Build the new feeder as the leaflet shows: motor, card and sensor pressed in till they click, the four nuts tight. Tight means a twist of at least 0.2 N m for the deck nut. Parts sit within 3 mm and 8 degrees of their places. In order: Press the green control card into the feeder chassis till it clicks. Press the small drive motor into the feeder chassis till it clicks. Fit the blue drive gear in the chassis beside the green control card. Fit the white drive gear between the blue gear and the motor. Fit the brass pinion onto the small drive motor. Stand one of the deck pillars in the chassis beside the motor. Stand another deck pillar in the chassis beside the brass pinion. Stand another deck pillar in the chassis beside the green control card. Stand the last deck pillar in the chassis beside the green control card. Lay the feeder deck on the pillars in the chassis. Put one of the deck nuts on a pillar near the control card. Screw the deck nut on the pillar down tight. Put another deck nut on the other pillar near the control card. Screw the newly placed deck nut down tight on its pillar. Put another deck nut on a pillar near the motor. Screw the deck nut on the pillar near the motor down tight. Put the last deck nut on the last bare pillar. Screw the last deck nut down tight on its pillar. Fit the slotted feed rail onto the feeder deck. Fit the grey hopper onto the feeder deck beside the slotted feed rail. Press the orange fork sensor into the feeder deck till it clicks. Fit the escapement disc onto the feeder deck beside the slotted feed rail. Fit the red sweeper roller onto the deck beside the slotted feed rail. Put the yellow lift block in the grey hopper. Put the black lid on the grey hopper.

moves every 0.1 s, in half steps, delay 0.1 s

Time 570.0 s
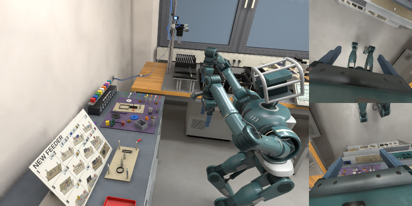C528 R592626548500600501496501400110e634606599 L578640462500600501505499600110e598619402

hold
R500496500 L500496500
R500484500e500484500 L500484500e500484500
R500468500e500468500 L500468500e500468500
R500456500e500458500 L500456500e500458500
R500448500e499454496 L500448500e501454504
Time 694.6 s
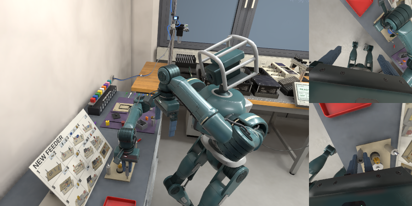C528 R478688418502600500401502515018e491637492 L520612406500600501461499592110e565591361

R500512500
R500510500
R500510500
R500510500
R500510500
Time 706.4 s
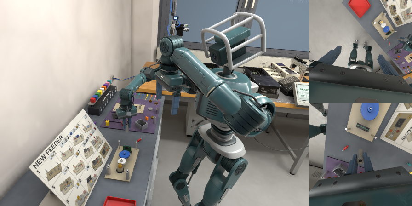C528 R469672483501600501412501452018e495615555 L520588406500600501461499592110e565568361

R466504454500480500500
R472510463500490502500
R479512474498496502500
R484510483498498500500
R490508490
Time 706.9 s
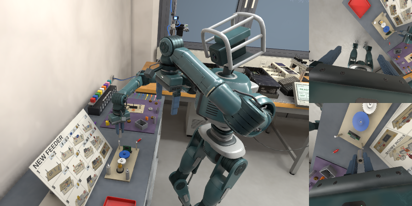C528 R462674473501600501419501441018e490616543 L520588406500600501461499592110e565568361

R495504493
R497502496
hold
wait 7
R502502498
R502504498
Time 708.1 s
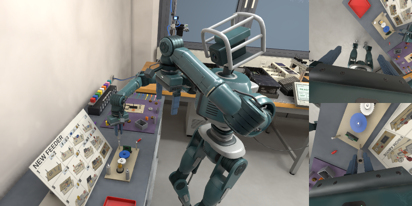C528 R461675471501600501419501441018e490617541 L520588406500600501461499592110e565568361

R502506498
R500506498
R500506498
R500506498
R500506500
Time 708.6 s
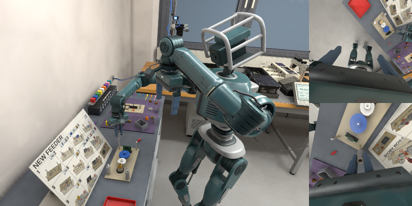C528 R461676471501600501419501441018e490617540 L520588406500600501461499592110e565568361

R500506500
R500506500
R500506500
R500508500
R500510500
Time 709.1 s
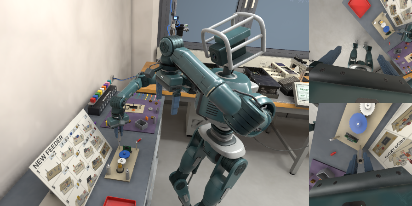C528 R461678471501600501419501441018e490618540 L520588406500600501461499592110e565568361

R500510500
R500510500
R500510500
R500510500
R500510500
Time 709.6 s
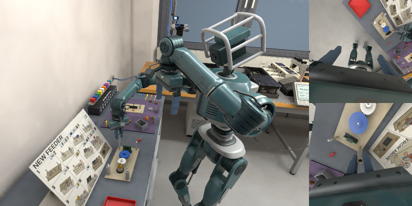C528 R461681471501600501419501441018e490619540 L520588406500600501461499592110e565568361

R500510500
R500510500
R502510500
R500510500
R500510500
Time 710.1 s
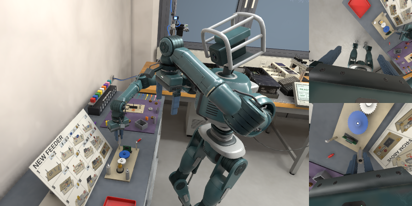C528 R461684471501600500419501441018e490620540 L520588406500600501461499592110e565568361

R500512500
R500512500
R500510500
R500510500
R500510500
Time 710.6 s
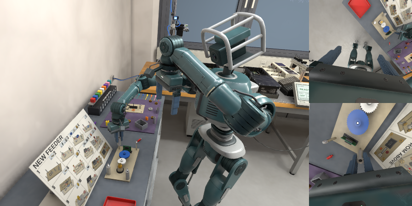C528 R461687471501600501419501441018e490622539 L520588406500600501461499592110e565568361

R500512502
R500510500
R500510500
R500510500
R500510500
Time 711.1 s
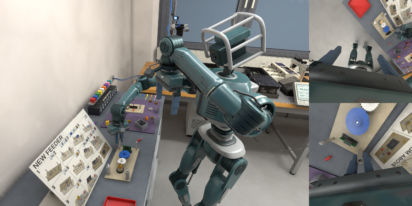C528 R461690471501600501419501441018e491623539 L520588406500600501461499592110e565568361

R500510498
R500510498
R500510500
R500510500
R500510500
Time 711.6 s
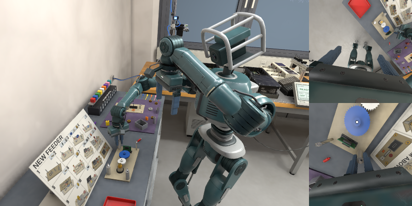C528 R461692471501600500419501441018e491624538 L520588406500600501461499592110e565568361

R500510500
R500510500
R500510500
R500506500
hold
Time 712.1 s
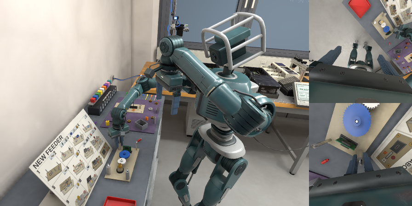C528 R461695471501600501419501441018e491625538 L520588406500600501461499592110e565568361

hold
R500504500500500500514
hold
hold
hold
R500494502
